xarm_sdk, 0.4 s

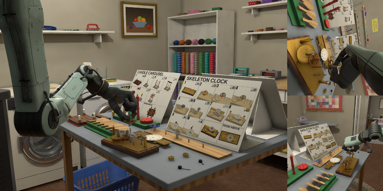R 535 -25 127, 1 -61 -79, 99 -9 8, 0, tips 23 42 128, 25 67 130, 8 54 76, -13 51 67. Base. Camera -456 -642 415, 86 49 -16, 49 -87 -3
arm.set_servo_cartesian([535.3, -25.4, 127.2, 173.9, 37.4, 81.4])
arm.set_gripper_position(0)
arm.move_thumb(22.6, 41.6, 127.8)
arm.move_index(25.4, 66.7, 130.1)
arm.move_middle(8.4, 54.4, 76.0)
arm.move_ring(-13.5, 51.3, 67.3)
base.move(0.0, 0.0, 0.0)

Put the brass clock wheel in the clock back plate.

arm.set_servo_cartesian([535.5, -25.3, 123.6, 174.0, 37.3, 81.5])
arm.move_thumb(22.7, 49.1, 124.6)
arm.move_index(26.6, 58.9, 125.6)
arm.move_middle(8.4, 54.5, 76.0)
arm.move_ring(-13.5, 51.4, 67.2)
base.move(0.1, 0.0, 0.0)
